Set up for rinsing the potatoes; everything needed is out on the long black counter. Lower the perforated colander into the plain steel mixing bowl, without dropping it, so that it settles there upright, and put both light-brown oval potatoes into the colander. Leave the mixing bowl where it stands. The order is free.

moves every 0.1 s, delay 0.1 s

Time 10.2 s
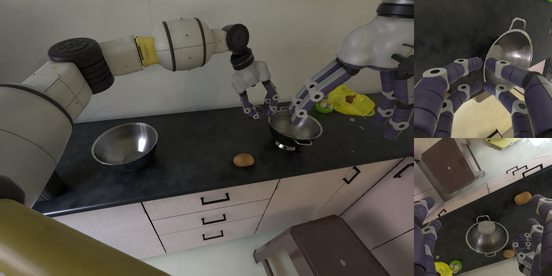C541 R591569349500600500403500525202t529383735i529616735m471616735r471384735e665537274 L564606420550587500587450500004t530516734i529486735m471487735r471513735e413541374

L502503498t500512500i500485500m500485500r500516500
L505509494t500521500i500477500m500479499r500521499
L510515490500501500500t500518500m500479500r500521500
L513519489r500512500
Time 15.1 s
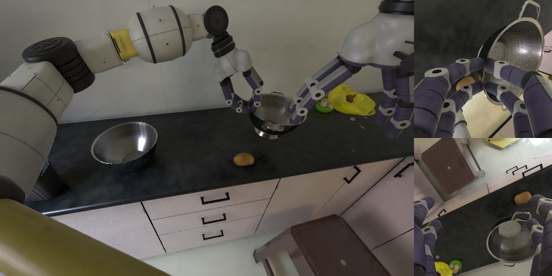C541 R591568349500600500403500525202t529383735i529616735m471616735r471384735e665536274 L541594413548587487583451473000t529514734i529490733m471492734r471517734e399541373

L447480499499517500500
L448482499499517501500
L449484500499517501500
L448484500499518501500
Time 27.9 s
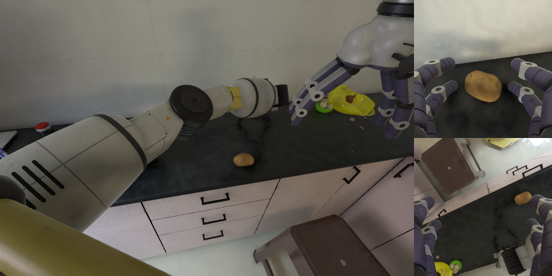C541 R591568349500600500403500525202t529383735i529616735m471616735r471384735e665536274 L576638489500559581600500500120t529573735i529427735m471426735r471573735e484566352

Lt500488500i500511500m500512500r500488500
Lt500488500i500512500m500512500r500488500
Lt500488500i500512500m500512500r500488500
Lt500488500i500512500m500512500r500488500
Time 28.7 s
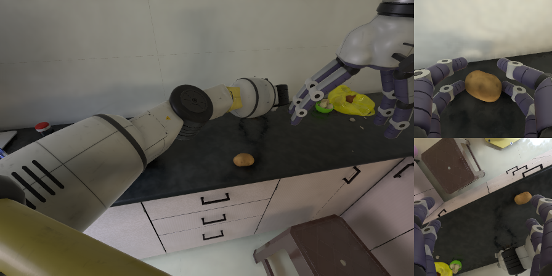C541 R591568349500600500403500525202t529383735i529616735m471616735r471384735e665536274 L576638489500559581600500500059t529540735i529456735m471446735r471555735e484566352

Lt500495500i500506500
Li500505500
Lt500498500i500502500m500504500r500495500
Lt500494497i500511496m500514498r500486498
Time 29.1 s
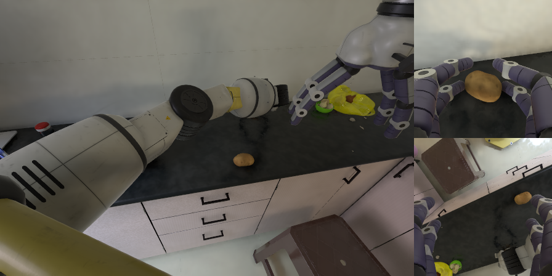C541 R591568349500600500403500525202t529383735i529616735m471616735r471384735e665536274 L576638489500559581600500500040t529532735i529466735m471445734r471556734e484566352

Lt500487494i500520492m500525495r500475495
Lt500483494i500525491m500531493r500469493
Lt500488496i500517494
Lt500495498i500507497
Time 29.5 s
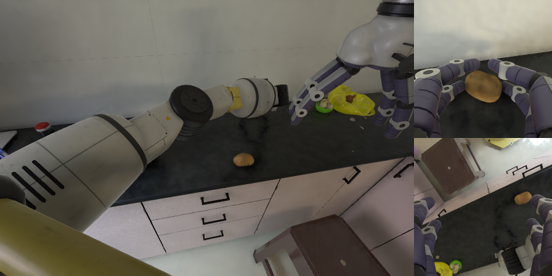C541 R591568349500600500403500525202t529383735i529616735m471616735r471384735e665536274 L576638489500559581600500500008t529519729i529485728m471448734r471553734e484566352

Li500501500
hold
hold
hold
Li500501499
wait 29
L500496500
L499491498
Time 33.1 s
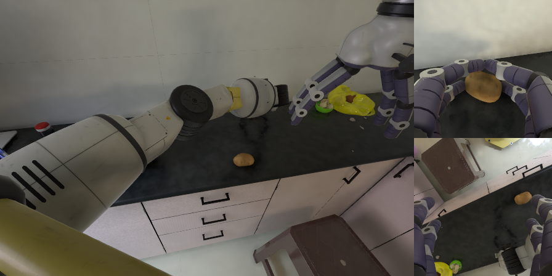C541 R591568349500600500403500525202t529383735i529616735m471616735r471384735e665536274 L576638489500559581600500500000t529515728i529491725m471448734r471553734e484566352

L497484496
L495478494
L494474491
L492473488
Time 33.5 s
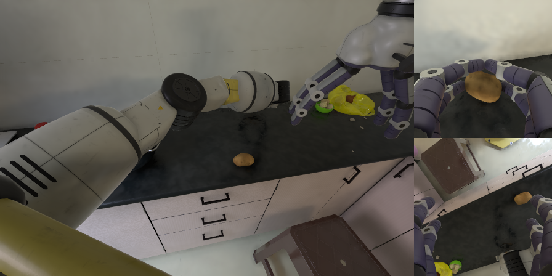C541 R591568349500600500403500525202t529383735i529616735m471616735r471384735e665536274 L575631487500558581600500500000t529515728i529491725m471448734r471553734e480559355

L491474487
L491477487
L495484490
L497493495
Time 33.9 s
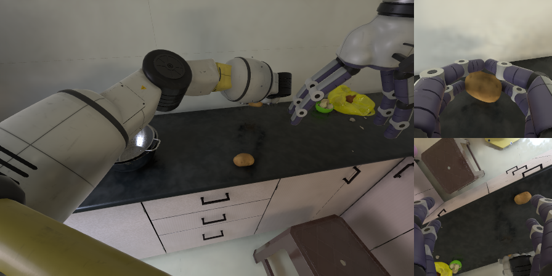C541 R591568349500600500403500525202t529383735i529616735m471616735r471384735e666537274 L572621481500558582600500499000t529515728i529491725m471448734r471553734e471546359

hold
hold
hold
hold
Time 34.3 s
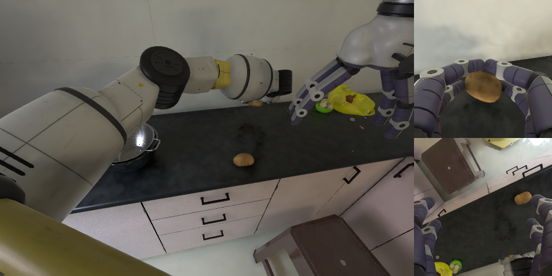C541 R591568349500600500403500525202t529383735i529616735m471616735r471384735e665536274 L571620481500559581600500500000t529515728i529491725m471448734r471553734e470544359

L500499500
hold
hold
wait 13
L492494495499502501500
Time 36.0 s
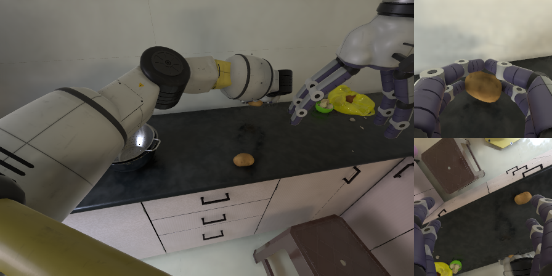C541 R591568349500600500403500525202t529383735i529616735m471616735r471384735e665536274 L571620481500559581600500500000t529515728i529491725m471448734r471553734e470545359

L482488489498505502500
L472480485496507503500
L466477481494509504500
L463474478493510505500
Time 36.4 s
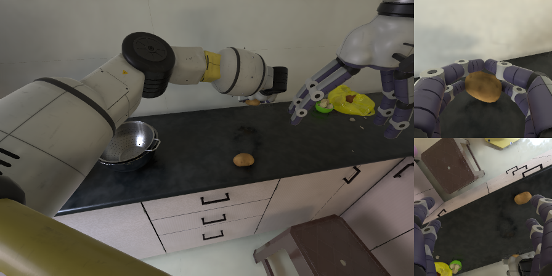C541 R591568349500600500403500525202t529383735i529616735m471616735r471384735e666537274 L565616477503560580600503494000t529515728i529491725m471448734r471553734e458536363

L461472476493510506500
L459470476492511506500
L458471476492511506500e443469498
L456473476492511507500
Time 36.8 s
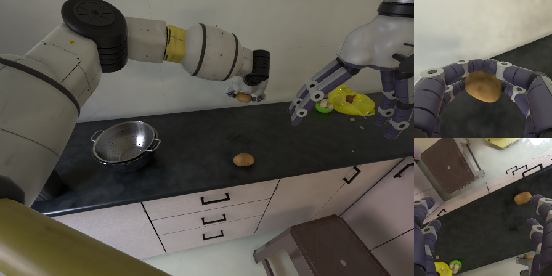C541 R591568349500600500403499525202t529383735i529616735m471616735r471384735e666537274 L549604466511566575597510477000t529515728i529491725m471448734r471553734e431520366

L456476475492511507500
L455479475491511507500
L453483475491511507500
L453489474492511507500
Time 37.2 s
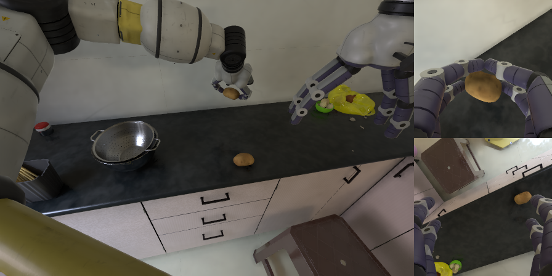C541 R591568349500600500403499525202t529383735i529616735m471616735r471384735e666536274 L530594455517573566590517459000t529515728i529491725m471448734r471553734e406510364

L453494473492511507500e449494490
L454497473492512507500e452496489
L454498473491512508500e454500488
L452500473491512508500e455504487
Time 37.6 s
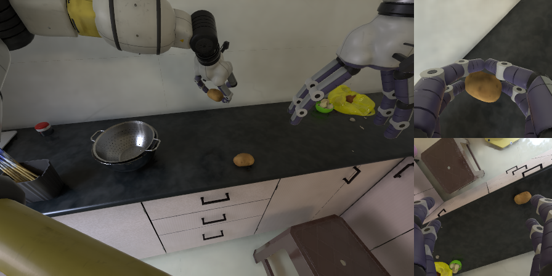C541 R591568349500600500403500525202t529383735i529616735m471616735r471384735e666537274 L510592443521580556579521442000t529515728i529491725m471448734r471553734e382508359

L453500474492512507500e457505487
L452500472492512507500e457506486
L452500470492512508500e460508485
L454501471492512508500e465509485
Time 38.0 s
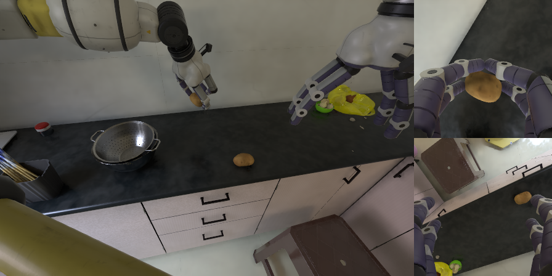C541 R591569349500600500403500525202t529383735i529616735m471616735r471384735e666537274 L489592431522587545564522426000t529515728i529491725m471448734r471553734e360511353

L455502472491512508500e467509485
L455502472491512508500e469508485
L454501472492512508500e471509485
L454502472492512508500e473509485
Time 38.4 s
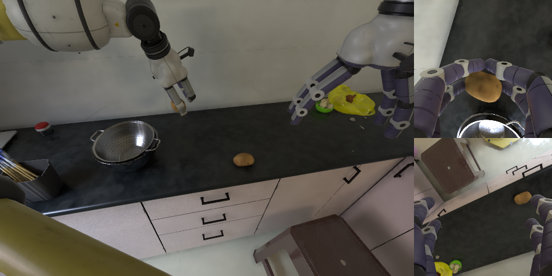C541 R591568349500600500403500525202t529383735i529616735m471616735r471384735e666536274 L470593418520592533546520414000t529515728i529491725m471448734r471553734e344515346

L454503472491512508500e475510485
L454502473491512508500e477510486
L454501474492513509500e478510486
L455500474492513509500e481508486
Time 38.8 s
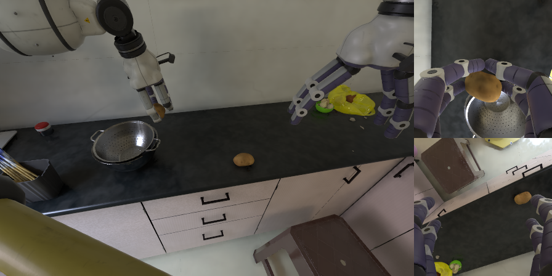C541 R591568349500600500403500525202t529383735i529616735m471616735r471384735e666536274 L450594406516597520527515405000t529515728i529491725m471448734r471553734e330521338

L455501473492512509500e482508486
L455501472492512508500e482510486
L454503471492512509500e482511486
L458512474493511508500e485513488
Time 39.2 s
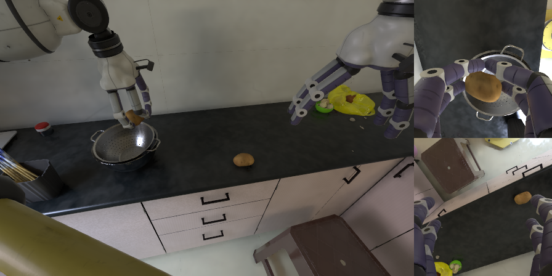C541 R591568349500600500403500525202t529383735i529616735m471616735r471384735e665537274 L430595394510599510507509401000t529515728i529491725m471448734r471553734e319527330

L466523478493509508500
L478535486494506506500
L488543492496503504500
L495546497e498512502
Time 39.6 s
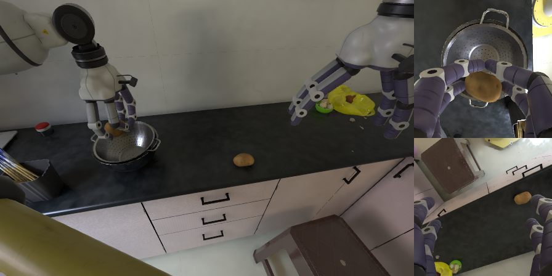C541 R591569349500600500403500525202t529383735i529616735m471616735r471384735e666537274 L415604385502600502492502400000t529515728i529491725m471448734r471553734e312535325

L499544499e500509502
L500537499e499508501
L500531499
L500523500
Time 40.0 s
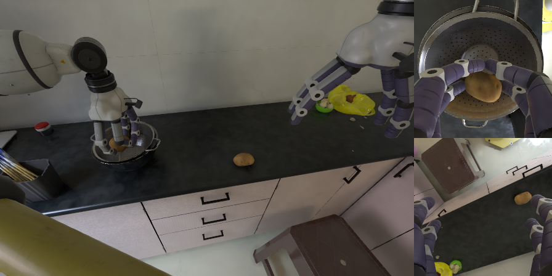C541 R591568349500600500403500525202t529383735i529616735m471616735r471384735e665536274 L414623384500600499492499400000t529515728i529491725m471448734r471553734e311539326

L500518500
L500510500
hold
hold
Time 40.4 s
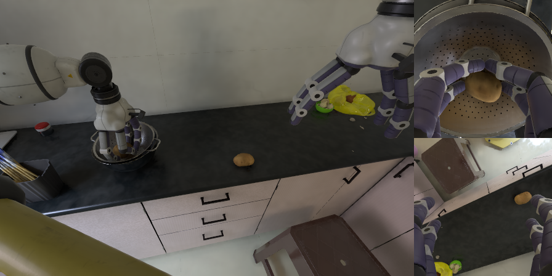C541 R591568349500600500403500525202t529383735i529616735m471616735r471384735e665536274 L414631384500600499492499400000t529515728i529491725m471448734r471553734e311542327

hold
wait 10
Lt500501500i500499500m500529493r500472493
Lt500514504i500484505m500518496r500482496
Lt500524506i500462508m500502499r500498499
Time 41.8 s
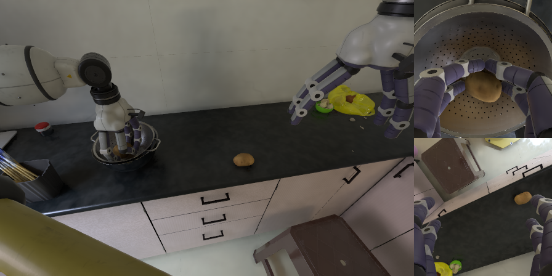C541 R591568349500600500403500525202t529383735i529616735m471616735r471384735e665536274 L414631384500600500492500400000t529515728i529491725m471448734r471553734e311542326

Lt500535506i500456508m500493500r500507500
Lt500531503i500464504m500492500r500507500
Lm500493500r500507500
Li500492500m500497500
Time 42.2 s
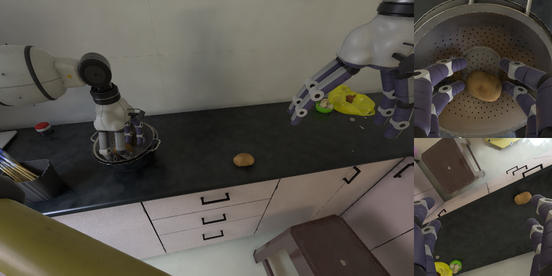C541 R591568349500600500403500525202t529383735i529616735m471616735r471384735e665536274 L414631384500600500492500400078t529551734i529448734m471443734r471558734e311542326

Lr500501500
L500497499m500501500
L499489499
L499480499r500499500
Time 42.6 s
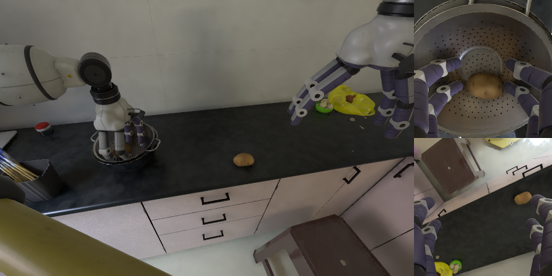C541 R591568349500600500403500525202t529383735i529616735m471616735r471384735e665536274 L414631384500600500492500400093t529559734i529440734m471440734r471561734e311542326

L500472500
L500466500e503487500
L500460500e504484500
L500457500e505484500
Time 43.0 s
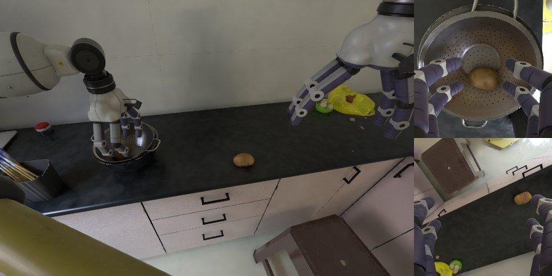C541 R591569349500600500403500525202t529383735i529616735m471616735r471384735e666537274 L413619384501600500492500400093t529559734i529440734m471440734r471560734e310540325

L499459500
L499463501
L499469501
L500478500
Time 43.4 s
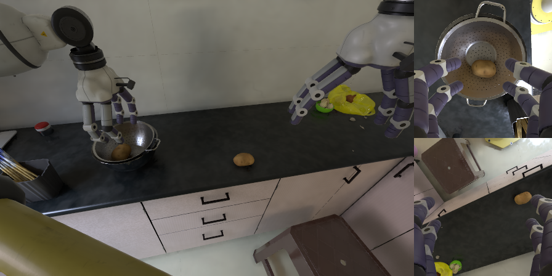C541 R591568349500600500403500525202t529383735i529616735m471616735r471384735e665536274 L413601384501600501492501400093t529559734i529440734m471440734r471560734e311534324

L500489500
hold
hold
hold
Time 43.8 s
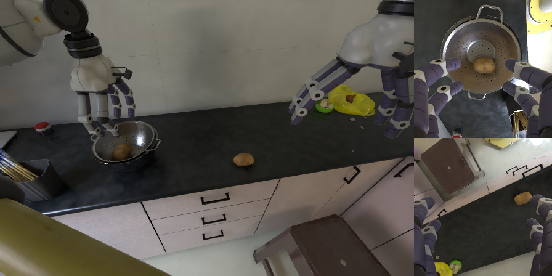C541 R591568349500600500403500525202t529383735i529616735m471616735r471384735e665536274 L413595384501600500492500400093t529559734i529440734m471440734r471560734e312532325

L510502500t500502500i500498500m500499500r500501500
L522504499500499499500e511488509
L535506499500498499500e518483514
L541506499501497498500e522483518
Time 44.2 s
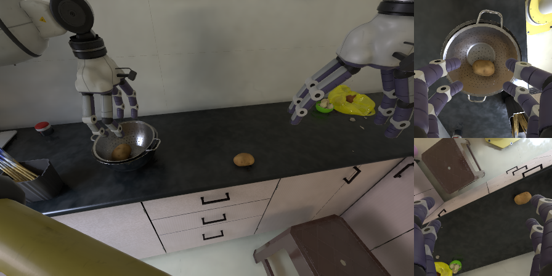C541 R591568349500600500403500525202t529383735i529616735m471616735r471384735e665536274 L417596383501600500492500400096t529561734i529439734m471440734r471561734e315530327

L546507499501497498500e525485520
L548507498501497497500e526486520
L550509497500497496500e527488520
L551507497500497495500e527488519
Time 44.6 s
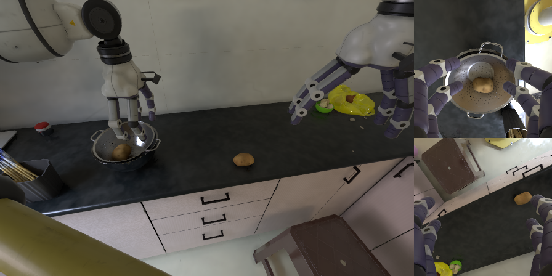C541 R591568349500600500403500525202t529383735i529616735m471616735r471384735e665536275 L437599383501600500497500400096t529561734i529439734m471440734r471561734e327522336

L550507497501497495500e528489518
L551508497501497495500e530490518
L551509498501497495500e530492517
L549509498501497495500e530494516
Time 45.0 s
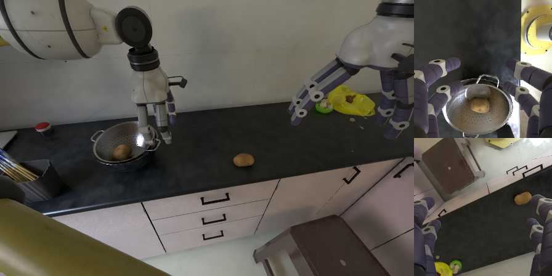C541 R591569349500600500403500525202t529383735i529616735m471616735r471384735e665537275 L459603381505600501503501400097t529561734i529439734m471440734r471561734e342516346

L550509499500497495500e533495516
L551508499500497495500e534495516
L552508499501497495500e535496515
L553507498502497495500e537496514
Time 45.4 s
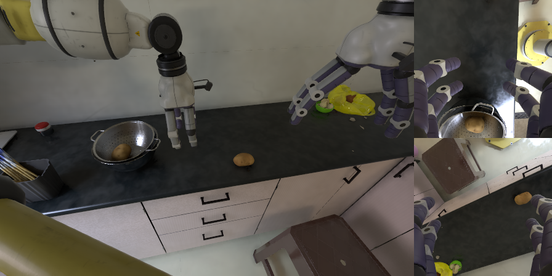C541 R591568349500600500403500525202t529383735i529616735m471616735r471384735e665536275 L480607380508600500508500400097t529561734i529439734m471440734r471561734e359511353

L553508498501497495500e538498513
L553507499501497495500e539498512
L552508498501497495500e538500511
L551508497501497495500e537501509
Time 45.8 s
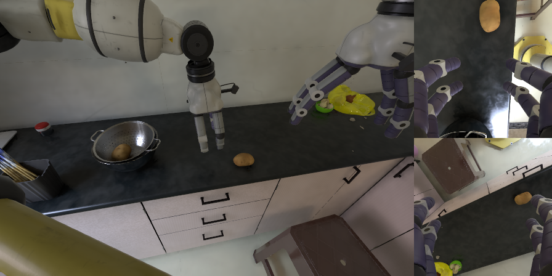C541 R591568349500600500403500525202t529383735i529616735m471616735r471384735e665536275 L504610380512599502513500401097t529561734i529439734m471439734r471561734e379509359

L551508497501497495500e538501508
L551509497501497495500
L544515498502497496500
L534522500
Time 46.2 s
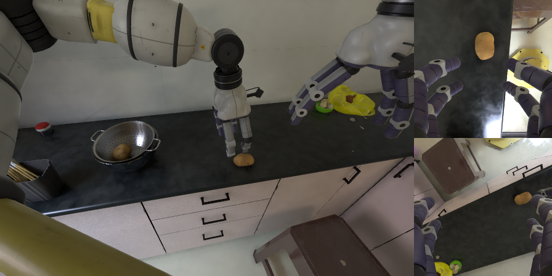C541 R591568349500600500403500525202t529383735i529616735m471616735r471384735e665536275 L526614378515599502518499402097t529561734i529439734m471439734r471561734e398510363

L521526501501499497500
L510524502e505509504
L502513502e497504501
hold
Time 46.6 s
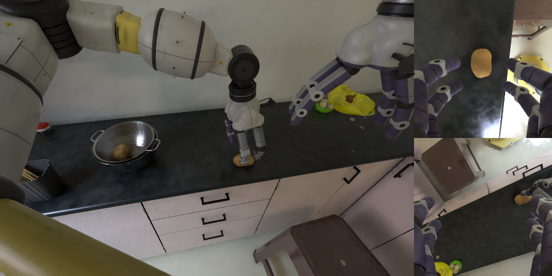C541 R591568349500600500403500525202t529383735i529616735m471616735r471384735e665536274 L536624378516599503520500402097t529561734i529439734m471439734r471561734e408514365

L499499501
hold
L500502500
L501508501
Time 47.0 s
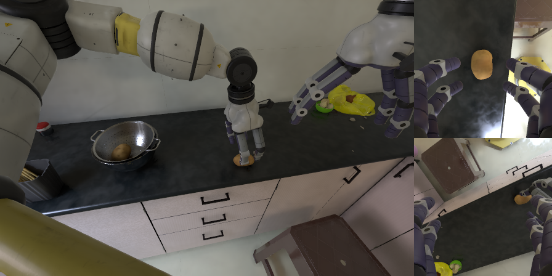C541 R591568349500600500403500525202t529383735i529616735m471616735r471384735e665536274 L537625378518598504520500402097t529561734i529439734m471439734r471561734e407514366

L502516502
L503523503
L503527503501499499500
L503527503
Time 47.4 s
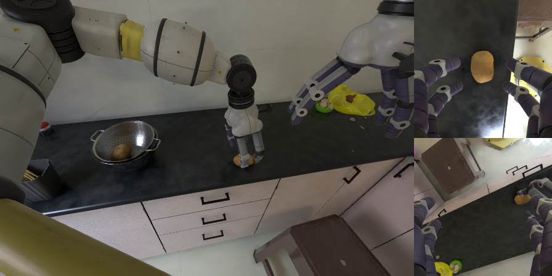C541 R591568349500600500403500525202t529383735i529616735m471616735r471384735e665536274 L538631379518598503520500402097t529561734i529439734m471439734r471561734e409517367

L502525501e505509504
L501520501e504506503
L501514501e502505502
L500507500
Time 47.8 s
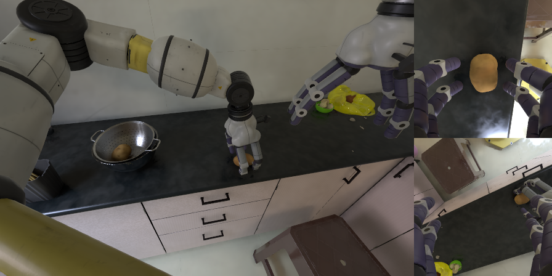C541 R591569349500600500403500525202t529383735i529616735m471616735r471384735e665536274 L538642380518598504521500402097t529561734i529439734m471439734r471561734e411522369

L500502500
hold
Lr500500501
Lt500494500i500506500m500506500r500494501
Lt500488500i500512500m500512500r500488500
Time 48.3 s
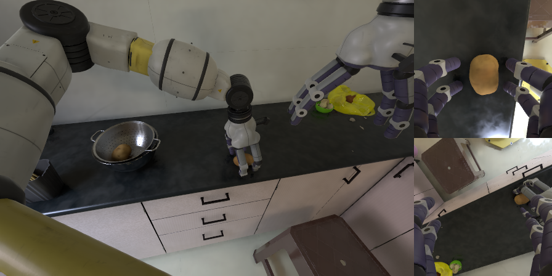C541 R591568349500600500403500525202t529383735i529616735m471616735r471384735e665536274 L539644380519598504521500402097t529561734i529439734m471439734r471561734e412523369

L500502500500500500500t500488500i500512500m500512500r500488500
Lt500488500i500512500m500512500r500488500
L500501500t500488500i500512500m500511500r500488500
Lt500488500i500512500m500511500r500488500
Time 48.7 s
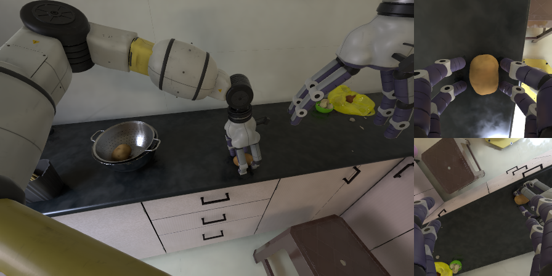C541 R591568349500600500403500525202t529383735i529616735m471616735r471384735e665536274 L539644380518598504521500402071t529548735i529451734m471450734r471550734e412523369

Lt500498500i500512500m500511500r500488500
Lt500504500i500499500m500511500r500488500
Lm500511500r500488500
Lt500496499i500504499m500501500r500498499
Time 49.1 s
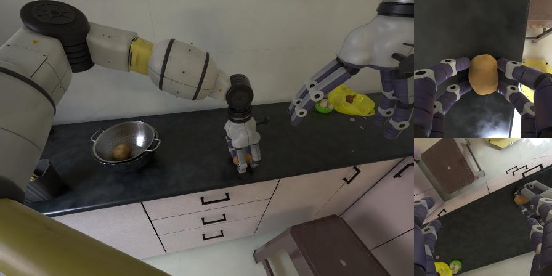C541 R591568349500600500403500525202t529383735i529616735m471616735r471384735e665536274 L539644380519598504521500402056t529542735i529460735m471464734r471538735e412523369

L500501500t500490498i500513497m500508497r500491497
L499494500t500486496i500520495m500516494r500484494
L496484499t500486496i500521494m500518494r500481494
L492472498
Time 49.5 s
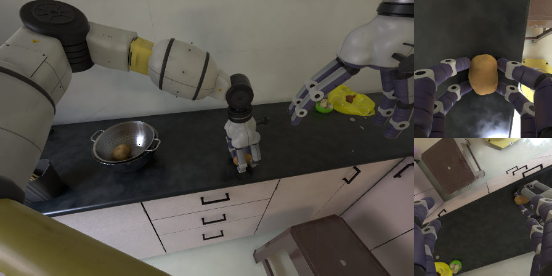C541 R591568349500600500403500525202t529383735i529616735m471616735r471384735e665536274 L538643380518598504521500402053t529540734i529461734m471465734r471536734e411522369

L489465498r500483495e484483493
L487464500e483482492
L487470500e485486494
L492482500
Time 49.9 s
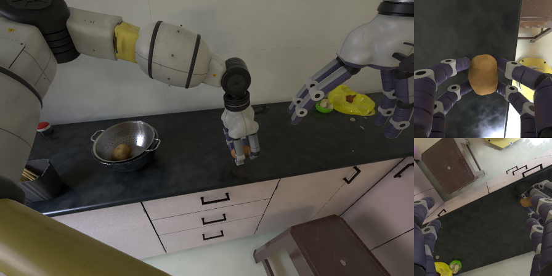C541 R591568349500600500403500525202t529383735i529616735m471616735r471384735e665536274 L534629379519598505521501402052t529539734i529461734m471465734r471535734e405516366

hold
hold
hold
L490493500500501500500
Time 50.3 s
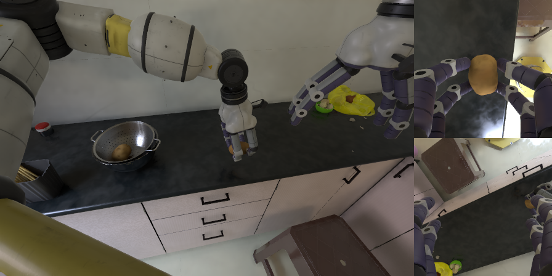C541 R591569349500600500403500526202t529383735i529616735m471616735r471384735e665537274 L532625379519598504521500402052t529539734i529461734m471465734r471535734e402514366

L481485500500501499500
L472477501500502497500
L467473501500502497500
L463470501499502497500e454495488
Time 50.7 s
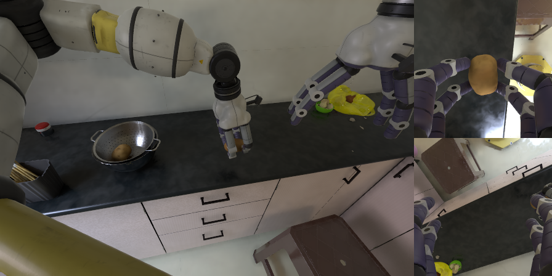C541 R591569349500600500403500525202t529383735i529616735m471616735r471384735e665537274 L525620379521598505519501402052t529539734i529461734m471465734r471535734e393513364

L461467501499503498500e453495485
L456468501499503498500e449500484
L453472502499503498500e447505483
L451477503499503497500e447509481
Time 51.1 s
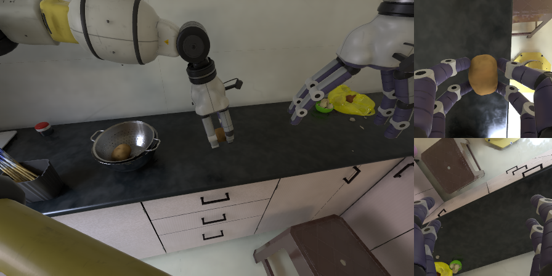C541 R591568349500600500403500525202t529383735i529616735m471616735r471384735e666537274 L508606380526596504515500401052t529539734i529461734m471465734r471535734e370512358

L450480503499504497500e447513480
L450486502499504498500e450517479
L449490502499504498500e451520477
L447495502499504497500e451524475
